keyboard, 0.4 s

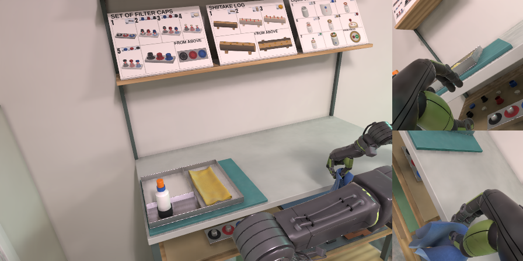R 497 599 807, 0 100 0, -80 0 61, 0, tips 15 42 123, 23 55 125, 6 55 124, -10 43 56, -22 42 51. L 152 698 641, -27 71 65, 28 70 -66, 52, tips 15 -13 124, 23 -80 125, 6 -81 125, -10 -40 66, -21 -39 60. Base. Camera 699, -4 41 91, 100 9 0

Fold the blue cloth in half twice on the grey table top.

R> a3 f12 w13 e2 l1
